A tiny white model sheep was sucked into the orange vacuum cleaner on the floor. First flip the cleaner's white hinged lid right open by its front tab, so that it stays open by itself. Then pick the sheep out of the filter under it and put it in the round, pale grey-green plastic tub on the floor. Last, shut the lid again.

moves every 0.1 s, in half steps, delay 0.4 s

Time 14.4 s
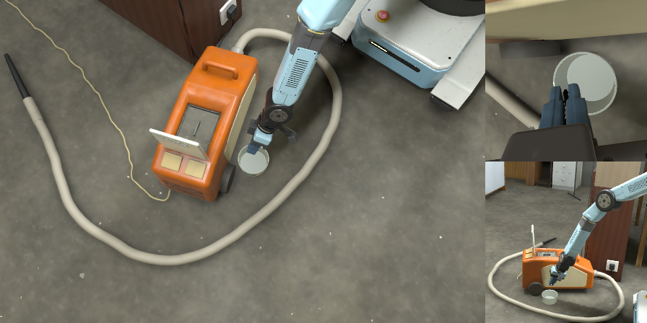C573 R503847367465590473518534592007e560695418

hold
hold
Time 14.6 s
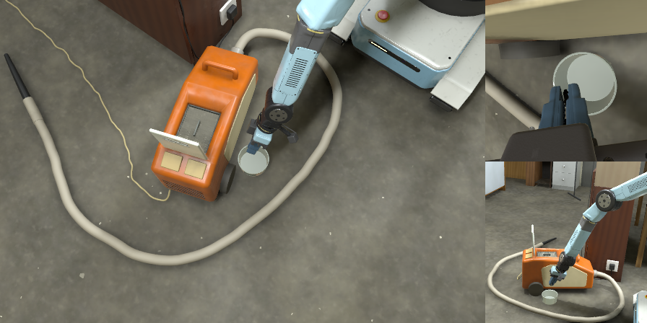C573 R503847367465590473518534592007e559695419

hold
hold
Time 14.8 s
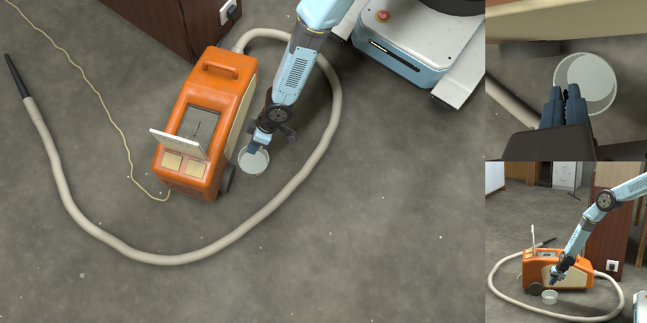C573 R503847367465590473518534592007e559695419

hold
hold
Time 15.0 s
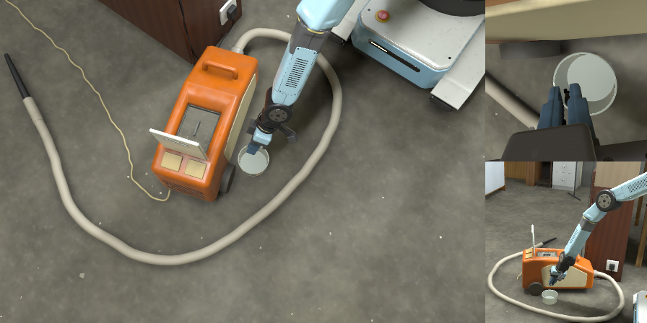C573 R503847367465590473518534592014e560695419

hold
hold
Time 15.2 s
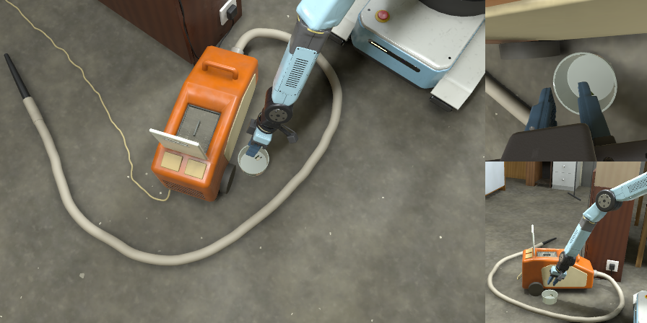C573 R503847367465590473518534592032e560695419

hold
hold
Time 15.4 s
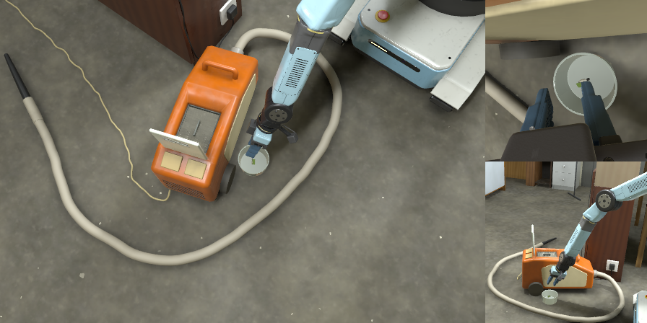C573 R503847367465590473518534592034e560695419

hold
hold
